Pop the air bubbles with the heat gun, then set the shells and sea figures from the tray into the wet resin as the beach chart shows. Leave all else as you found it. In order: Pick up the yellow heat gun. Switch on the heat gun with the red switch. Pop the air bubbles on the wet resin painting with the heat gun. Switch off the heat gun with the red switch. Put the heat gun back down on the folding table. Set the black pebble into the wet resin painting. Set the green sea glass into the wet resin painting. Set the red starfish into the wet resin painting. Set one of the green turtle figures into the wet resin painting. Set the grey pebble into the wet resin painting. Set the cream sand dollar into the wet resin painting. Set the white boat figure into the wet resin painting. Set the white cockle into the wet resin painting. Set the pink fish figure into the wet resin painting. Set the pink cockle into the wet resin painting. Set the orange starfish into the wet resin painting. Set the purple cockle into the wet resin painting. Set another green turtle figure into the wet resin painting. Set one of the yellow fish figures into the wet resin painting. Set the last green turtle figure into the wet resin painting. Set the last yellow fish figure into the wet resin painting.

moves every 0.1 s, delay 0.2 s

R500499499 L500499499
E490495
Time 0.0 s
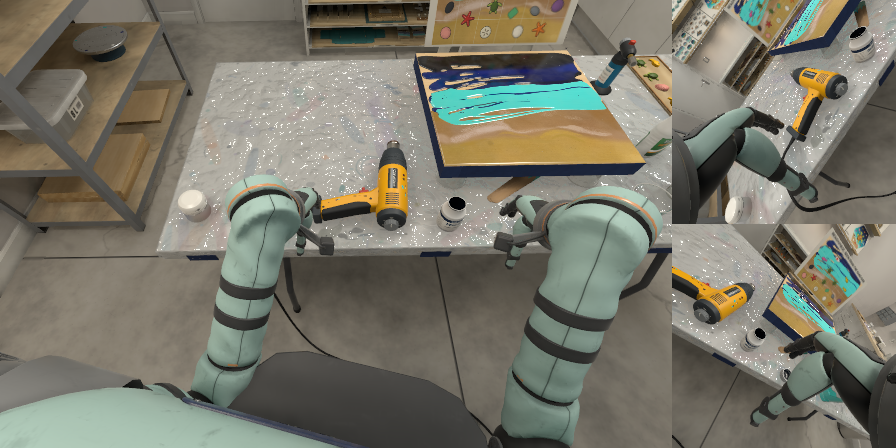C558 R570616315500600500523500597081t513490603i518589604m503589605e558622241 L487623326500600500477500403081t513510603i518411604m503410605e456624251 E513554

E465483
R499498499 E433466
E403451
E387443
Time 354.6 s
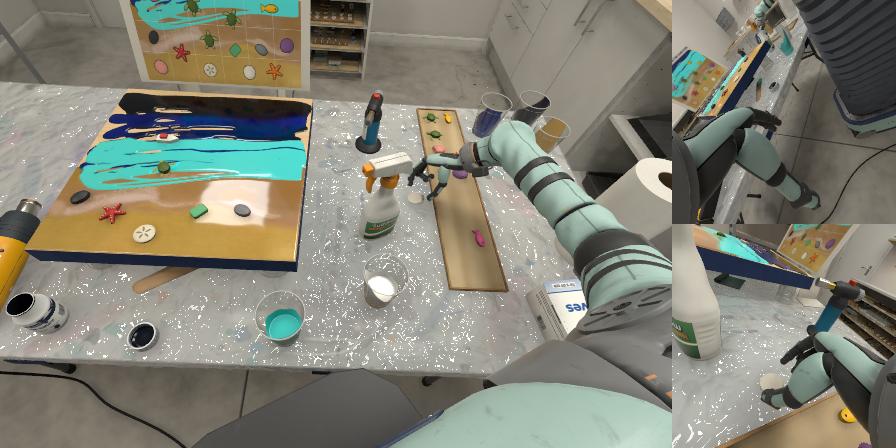C556 R557643372466590472434499575028t513511604i513567605m505536562e599593298 L359628227506600495434500425081t513516600i518405601m503405602e388574161 E475550

R502500499497514509500
R502501498496514508500
R502501498496514508500
R502501498497514509500
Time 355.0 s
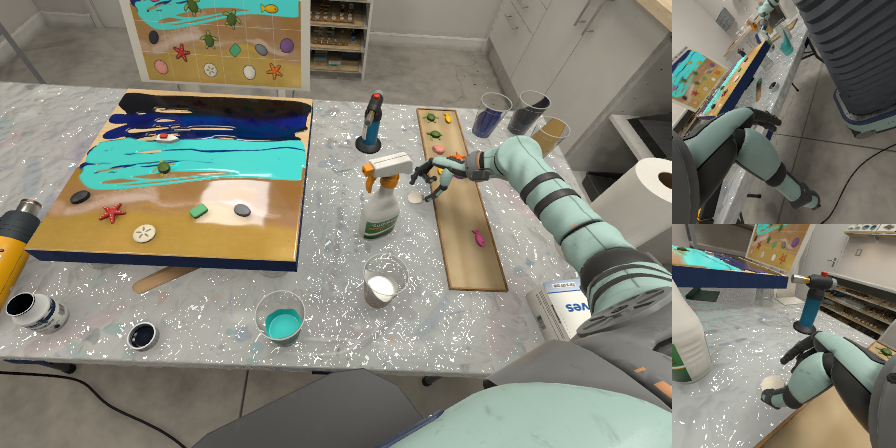C556 R558644371447581477455496589028t513511604i513567605m505536562e602597291 L359628227506600495434500425081t513516600i518405601m503405602e388574162 E475550

R502501498497514509500
R502501498497514509500
R501500498497514509500
R501500498497514508500
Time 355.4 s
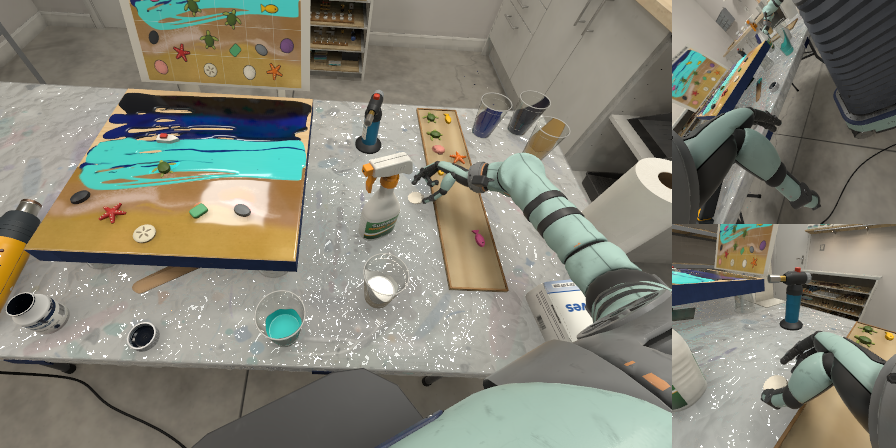C556 R558644371434574485473496596028t513511604i513567605m505536562e603599287 L359628227506600495434500425081t513516600i518405601m503405602e388574162 E475550

R501500498497512508500
R501500498498509506500
R501499499499507504500
hold
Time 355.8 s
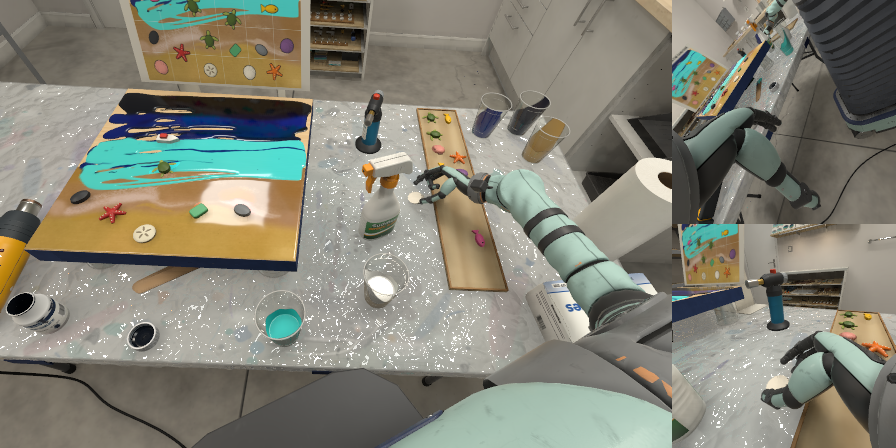C556 R558644371423564496494499600028t513511604i513567605m505536562e603603279 L359628227506600495434500425081t513516600i518405601m503405602e388574162 E475550

hold
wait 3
R499499499
hold
hold
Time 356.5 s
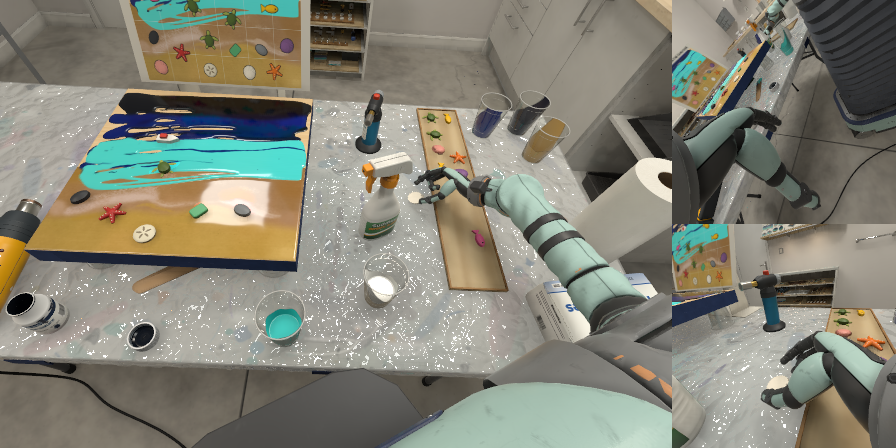C556 R558644371422562498497499600028t513511604i513567605m505536562e603603278 L359628227506600495434500425081t513516600i518405601m503405602e388574162 E475550

hold
R501499499
R501501499
R502503499500501501500
R502504499
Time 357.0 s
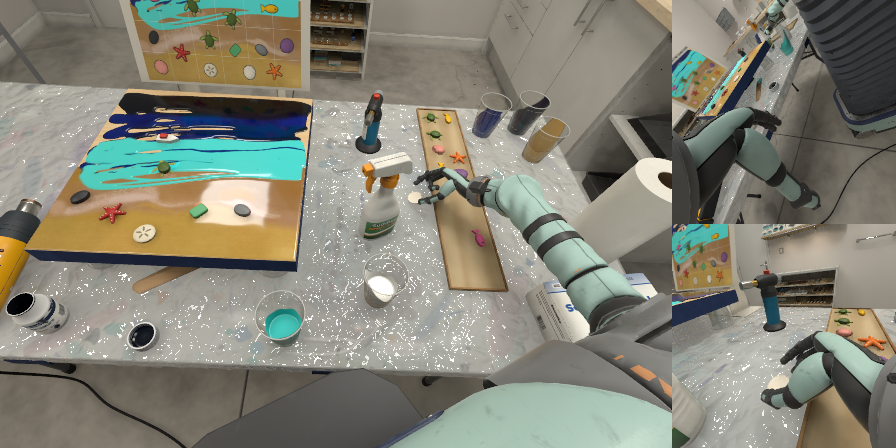C556 R557645371422562498497499600028t513511604i513567605m505536562e603603278 L359628227506600495434500425081t513516600i518405601m503405602e388574162 E475550

R501505498499501500500
R501505498
R501504499500501500500
R501504499
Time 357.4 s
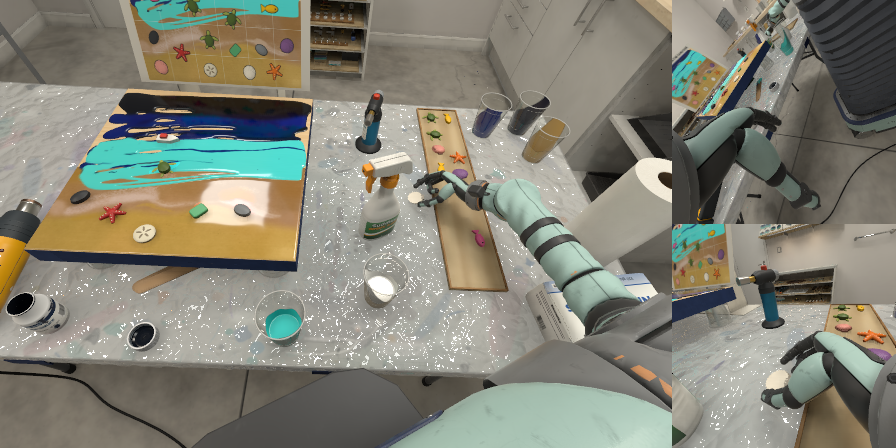C556 R558648371421562499499500600028t513511604i513567605m505536562e602604278 L359628227506600495434500425081t513516600i518405601m503405602e388574162 E475550

R501503499
R501501500
R501500500
hold
